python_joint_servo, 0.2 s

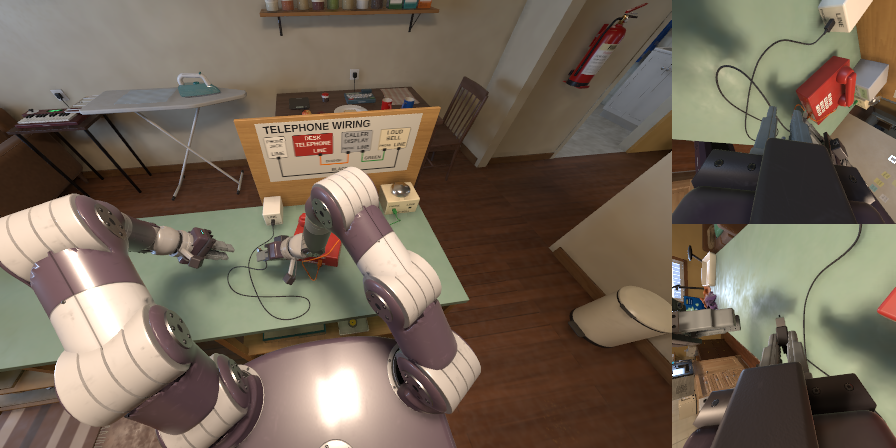R joints -31 45 3 114 -51 -41 74, 442 172 142, 27 76 -59, 36 -65 -67, 14. L joints 31 16 33 93 48 50 -37, 450 277 178, 29 -50 -82, 41 -71 57, 22. Torso joints 704. Base. Camera 19 -8 775, 64 -9 -76, -14 -99 0
right.servo_j([-0.539, 0.780, 0.058, 1.983, -0.896, -0.714, 1.291])
right.gripper.move(0.014)
left.servo_j([0.549, 0.283, 0.580, 1.624, 0.845, 0.874, -0.651])
left.gripper.move(0.022)
torso.move(0.704)
base.move(0.000, 0.000, 0.000)

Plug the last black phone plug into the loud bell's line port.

right.servo_j([-0.488, 0.684, 0.099, 2.046, -0.717, -0.550, 0.986])
right.gripper.move(0.000)
left.servo_j([0.566, 0.286, 0.557, 1.610, 0.814, 0.907, -0.626])
